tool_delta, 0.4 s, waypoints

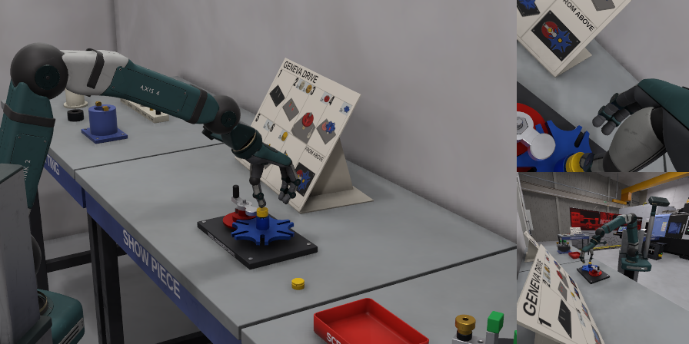R 21 662 1659, 3 100 2, 89 -3 45, 35, tips 15 22 124, 24 72 125, 6 72 125. Base. Camera 762, 0 34 94, 100 1 0

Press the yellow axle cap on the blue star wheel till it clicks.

R499502514499499499501t500500500i500501500m500501500 B500500500
